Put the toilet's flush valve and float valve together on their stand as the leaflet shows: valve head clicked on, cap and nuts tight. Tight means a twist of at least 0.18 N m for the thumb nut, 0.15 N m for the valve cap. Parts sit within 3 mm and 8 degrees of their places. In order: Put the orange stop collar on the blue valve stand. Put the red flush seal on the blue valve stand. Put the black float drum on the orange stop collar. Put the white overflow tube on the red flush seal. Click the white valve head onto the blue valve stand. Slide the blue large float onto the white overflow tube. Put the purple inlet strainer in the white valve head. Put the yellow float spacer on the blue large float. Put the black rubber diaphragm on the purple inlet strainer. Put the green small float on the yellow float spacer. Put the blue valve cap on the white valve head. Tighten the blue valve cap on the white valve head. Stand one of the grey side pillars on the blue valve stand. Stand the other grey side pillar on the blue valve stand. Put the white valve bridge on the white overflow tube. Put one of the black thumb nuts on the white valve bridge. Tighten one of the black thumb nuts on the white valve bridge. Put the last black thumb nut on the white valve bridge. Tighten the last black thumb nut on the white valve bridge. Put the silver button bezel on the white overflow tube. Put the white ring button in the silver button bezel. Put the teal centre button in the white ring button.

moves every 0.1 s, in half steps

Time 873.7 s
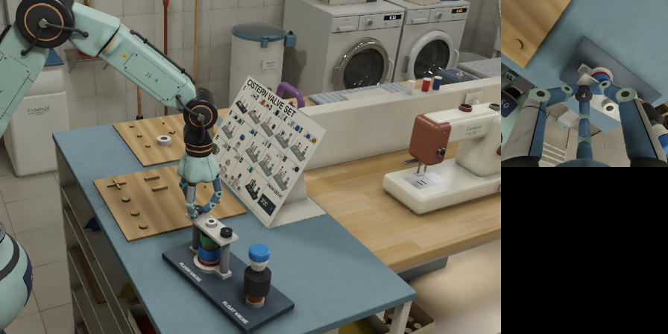C527 R481682546500600500569500428020t500481646i516507645m485509646e408572535

R498502500500506500500
R500502500500508500500
R498500500500508500500
R498500500500506500500
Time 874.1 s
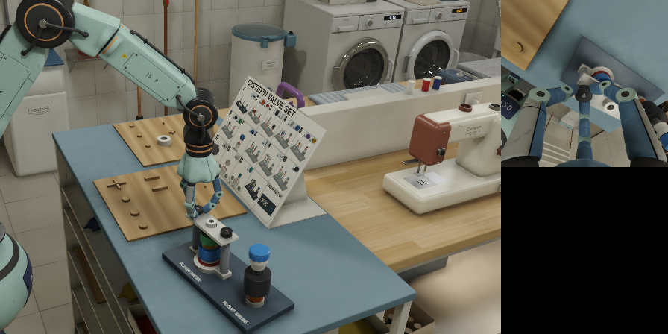C527 R481682546500600500566500425020t500481646i516507645m485509646e408572535

R500500500500506500500t501528483i471486480m522473479
R500500500500508500500
hold
R500500500500504500500
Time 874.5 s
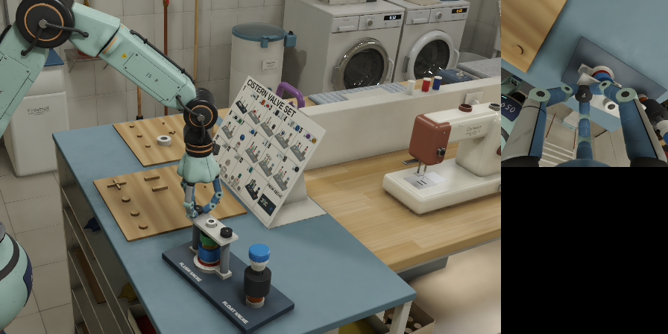C527 R481682546500600500563500423020t500481646i516507645m485509646e408572535

hold
R500500500500504500500
hold
hold
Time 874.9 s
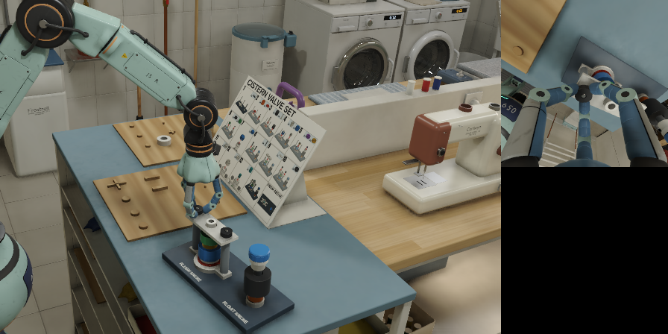C527 R481682546500600501562500422020t500481646i516507645m485509646e408572535

R500500500500504500500
hold
hold
R500500502500504500500
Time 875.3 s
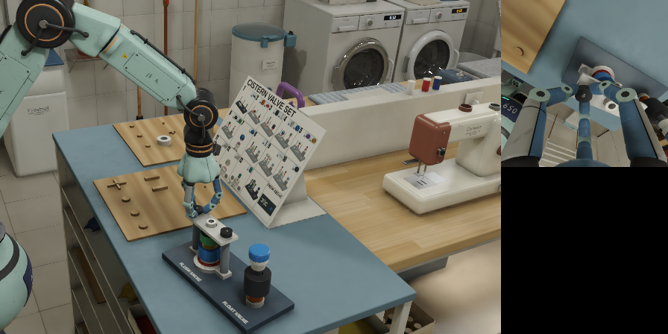C527 R481682546500600501561501421020t500481646i516507645m485509646e408572535

hold
hold
R500500502500504498500
hold
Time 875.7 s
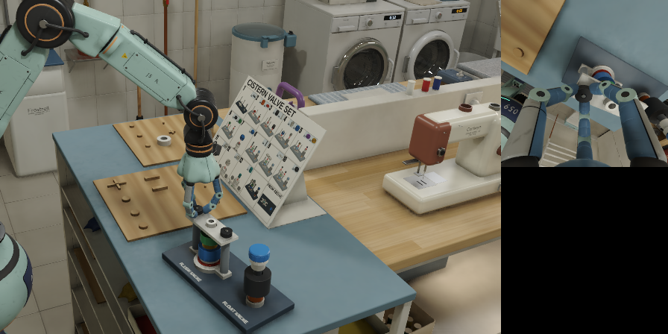C527 R481682546500600501560500420020t500481646i515508645m484509646e408572535

R500500502500504500500
hold
R500500502500504500500
hold
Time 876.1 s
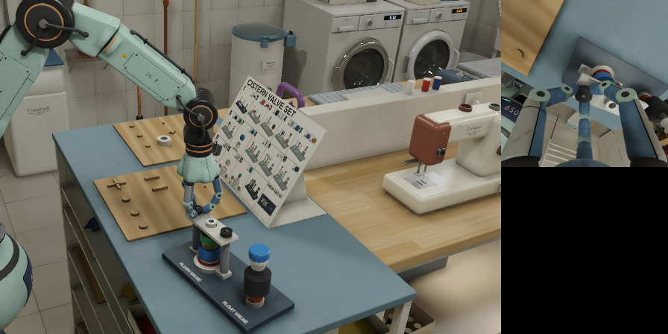C527 R481682546500600501559500419020t500481646i515508645m484509646e408572535

R500500502500504500500
hold
R500500500500504500500t501528482i472486481m522472479
hold
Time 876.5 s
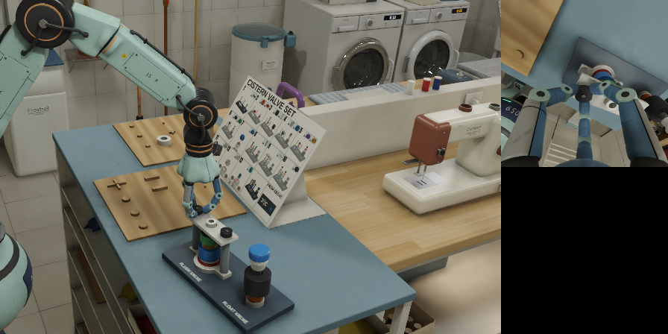C527 R481682546500600500558500419020t500481646i516508645m484509646e408572535

R500500500500504500500
R500500500500504500500
R500500502500506500500
R500500502500506500500
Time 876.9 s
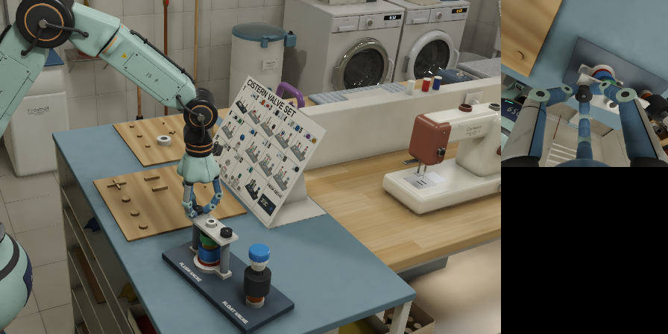C527 R481682546500600500556500417020t500482646i516508645m484509646e408572535

R500500500500508500500
R500500500500508500500
R500500500500508500500
R500500500500500500500
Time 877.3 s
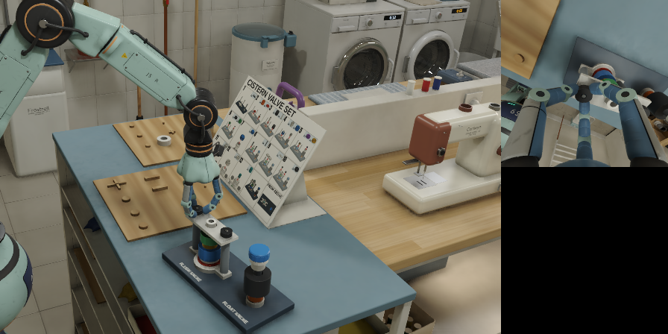C527 R481682546500600500553500415020t500481646i516508645m484509646e408572535

hold
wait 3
Rt501526485i475488484m523476481
Rt500512494i488494494m511490494
Rt500499500i501500500m499500500
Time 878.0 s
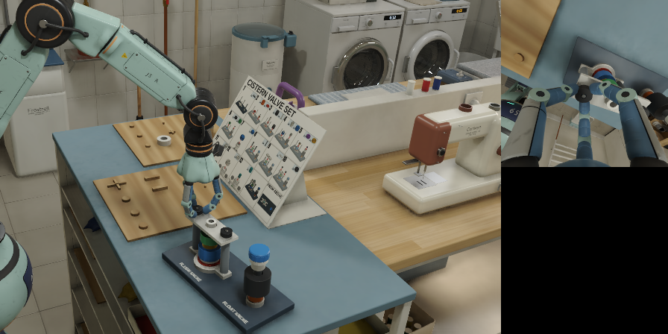C527 R481682546500600500554500416020t500481646i516508645m484509646e408572535

Rt500497500i502501500m498501500
Rt500497500i502502500m497501500
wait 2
Rt500501500
Rt500499500i502501500m498501500
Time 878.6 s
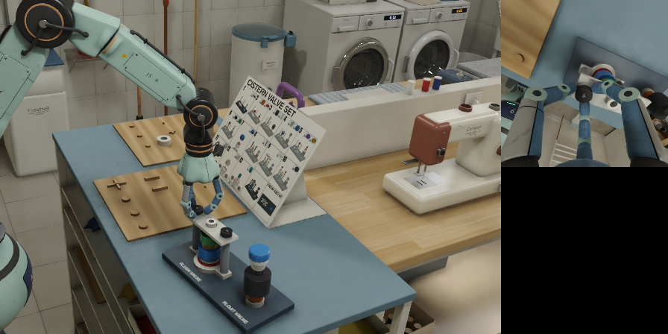C527 R481682546500600500554500416028t500477646i519510646m481511646e408572535

Ri502502500
Rt500498501i502502501m498501500
hold
R500494500
R500484500
R500472502500498500500
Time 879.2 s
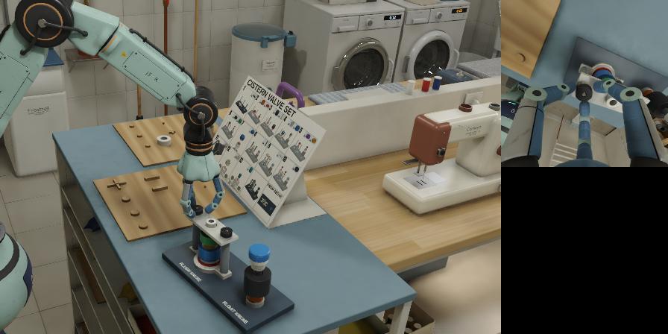C527 R481680546500600500554500416032t500476647i521512647m479512646e407571535

R500460502500496500500t500498500i502501500m498501500
R502460498500488500500t500496500i504502500m496502500
R505470493500480502500t500498500i502501500m498501500
R507480493500478502500t500495500i504503500m495503500
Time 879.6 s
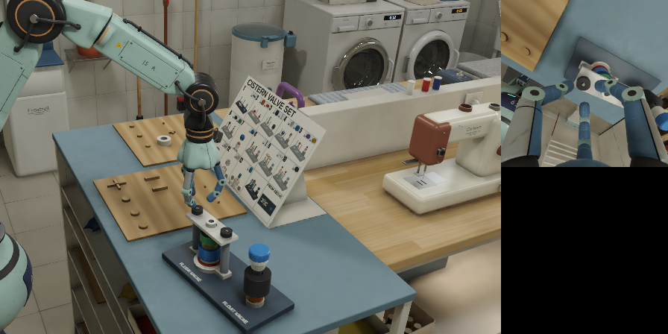C527 R481673545500600500559500419037t500473647i523513647m477513646e405570534

R505486493500480500500t500498500i502501500m498501500
R503488495500484500500t500495500i504503500m496502500
R503490496500488500500t500498500i502501500m498501500
R502494498500490500500t500497500i503502500m497502500
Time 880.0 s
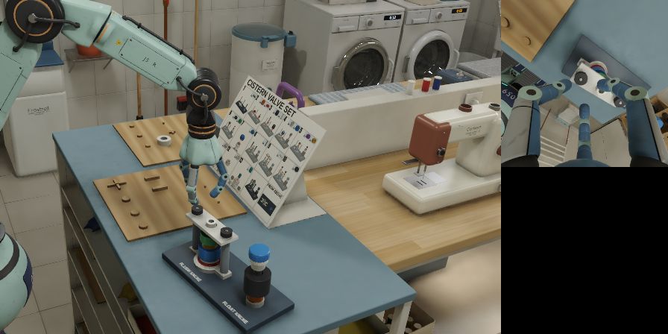C527 R482670544500600500570500429046t500468647i527516647m473515646e404569533

R502496498m498501500
hold
R500500500
hold
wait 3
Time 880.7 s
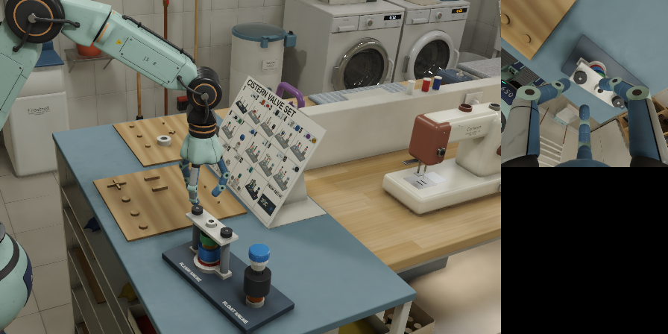C527 R482669544500600500572500431050t500467647i529517647m471516647e404569533

B500502500
B500504500
B500505500
B499506500
